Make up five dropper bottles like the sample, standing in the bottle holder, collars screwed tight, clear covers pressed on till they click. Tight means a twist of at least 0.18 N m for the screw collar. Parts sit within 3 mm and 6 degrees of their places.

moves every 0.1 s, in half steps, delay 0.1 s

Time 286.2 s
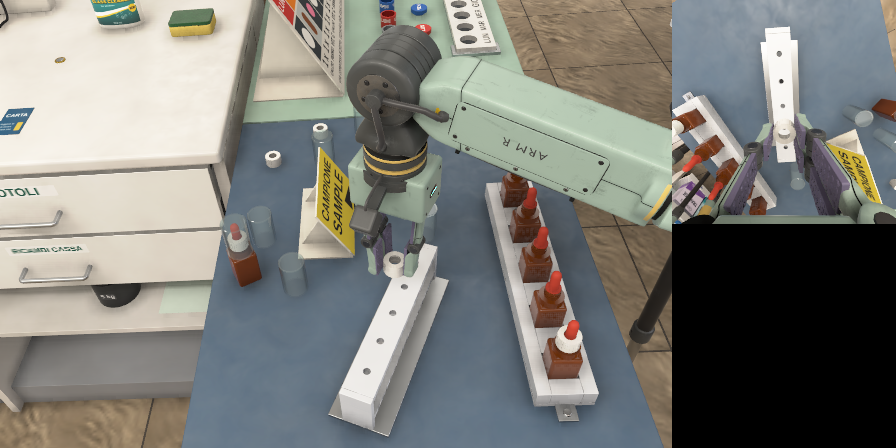C546 R509637369500600500410500544025e588596333

R562498499499464498500e538526473
R562498499500464500500e543516479
R564500498502464499500e549514482
R566500499501464497500e553506485
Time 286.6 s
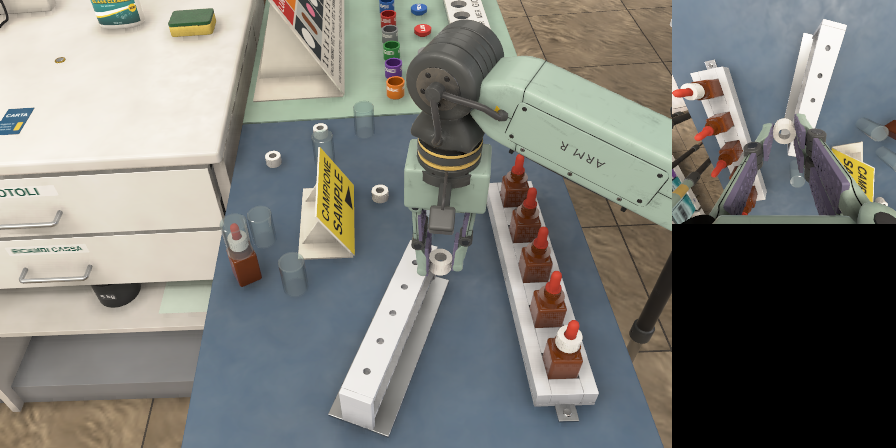C546 R522637369499600500402499518025e598600328

R566498499501462497500e556502491
R564500498502462499500e555506489
R564504498502464499500e556506492
R563502500501464497500e560496500
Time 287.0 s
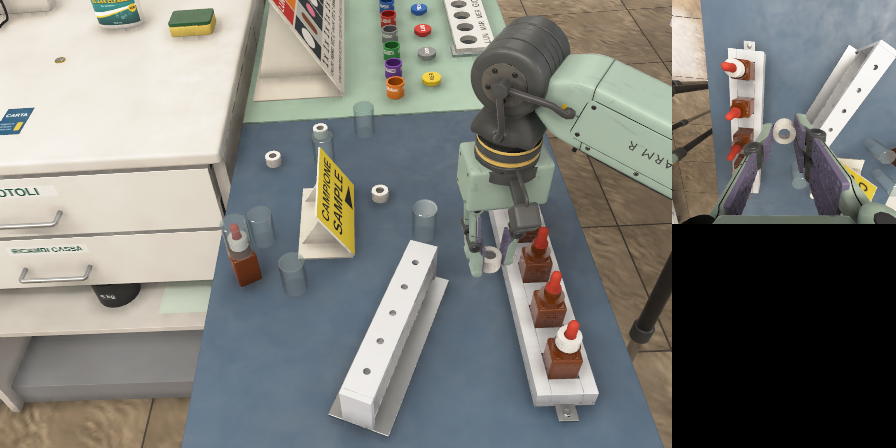C546 R537636369499600500401499489025e610601325

R562502503501464497500
R560500504502464499500e559500502
R559502502502464499500e555508500
R549508500501466497500e548504503
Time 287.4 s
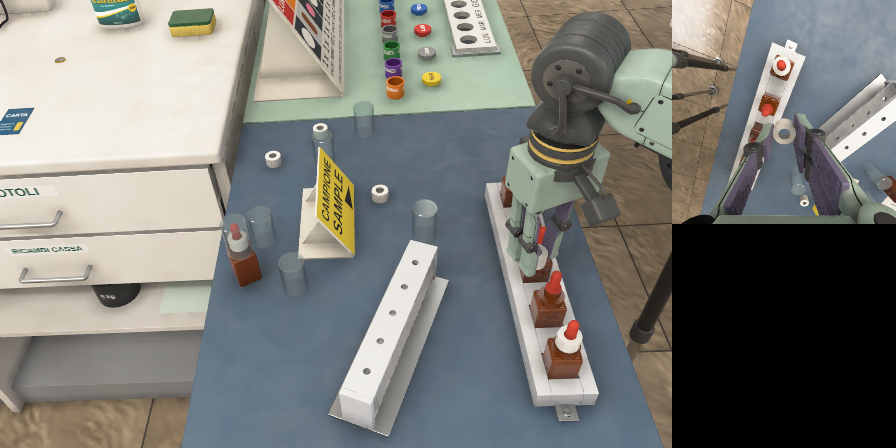C546 R550637369499600500407500463025e624601326

R533514499499472498500e538498506
R515518499499478498500
R504518500502484499500
R500512500502492499500
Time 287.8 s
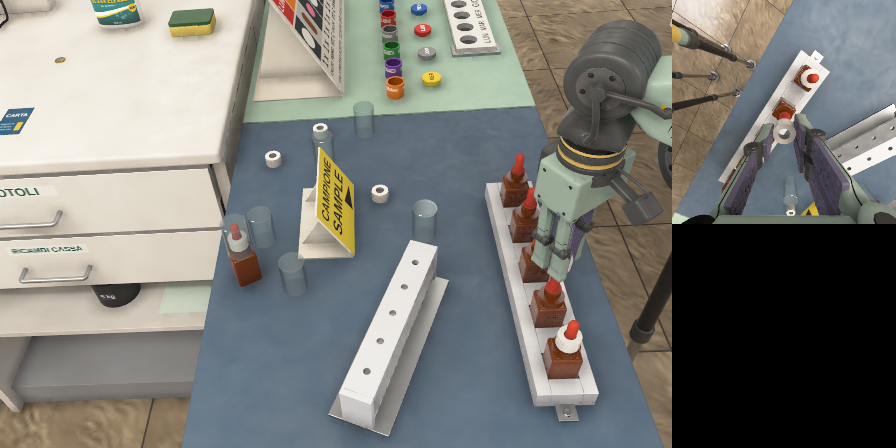C546 R556640369500600500417500445025e633601327

hold
hold
R500502500
R501506497
R501510497
